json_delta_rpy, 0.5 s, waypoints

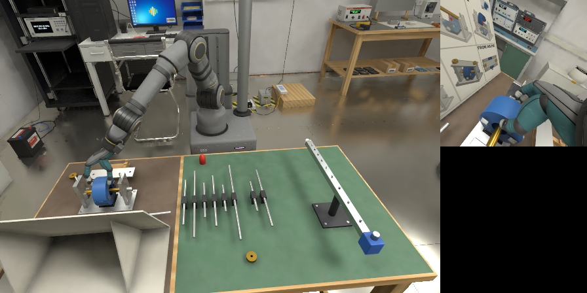R 444 -364 98, 33 0 -94, -1 -100 0, 34, tips 12 16 104, 18 62 105, 4 63 105. Base. Camera 1023 -28 637, -80 5 -60, 8 100 -2

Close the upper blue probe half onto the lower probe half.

{"arm": {"position": {"x": -1.5, "y": 0.2, "z": -7.2}, "rotation": {"roll": 0.0, "pitch": 0.1, "yaw": 0.0}, "grip": 0.24, "thumb": {"thumb_x": 1.6, "thumb_y": 7.9, "thumb_z": -1.4}, "index": {"index_x": -0.2, "index_y": -5.5, "index_z": -1.0}, "middle": {"middle_x": 0.3, "middle_y": -3.6, "middle_z": -0.5}}, "base": {"forward": -0.1, "left": 0.2, "turn_left": 0.0}}
